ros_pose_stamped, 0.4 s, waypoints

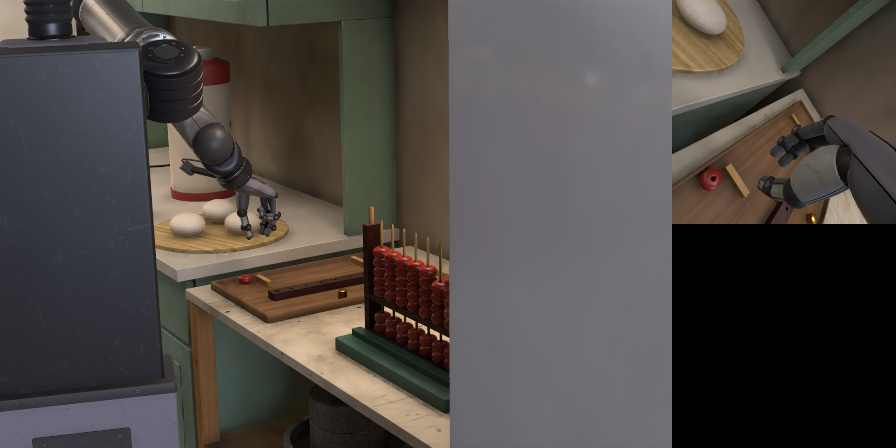R 367 -322 107, -1 0 -100, 49 -87 0, 21, tips 13 22 104, 20 55 105, 5 56 105, -8 34 56. Base. Camera -1583 -54 628, 95 -20 -25, -21 -98 -3
pose: {position: {x: 0.3672, y: -0.3224, z: 0.1066}, orientation: {x: 0.967, y: 0.255, z: -0.003, w: 0.000}}
gripper: {position: 0.0205}
thumb: {thumb_x: 0.0129, thumb_y: 0.0224, thumb_z: 0.1045}
index: {index_x: 0.0202, index_y: 0.0555, index_z: 0.1048}
middle: {middle_x: 0.0050, middle_y: 0.0556, middle_z: 0.1051}
ring: {ring_x: -0.0083, ring_y: 0.0340, ring_z: 0.0558}
base: {forward: 0.0000, left: 0.0000, turn_left: 0.000}

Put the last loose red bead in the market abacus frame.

pose: {position: {x: 0.3792, y: -0.2968, z: 0.0277}, orientation: {x: 0.967, y: 0.255, z: -0.002, w: -0.001}}
gripper: {position: 0.0202}
thumb: {thumb_x: 0.0128, thumb_y: 0.0226, thumb_z: 0.1039}
index: {index_x: 0.0202, index_y: 0.0554, index_z: 0.1048}
middle: {middle_x: 0.0050, middle_y: 0.0561, middle_z: 0.1049}
ring: {ring_x: -0.0083, ring_y: 0.0340, ring_z: 0.0559}
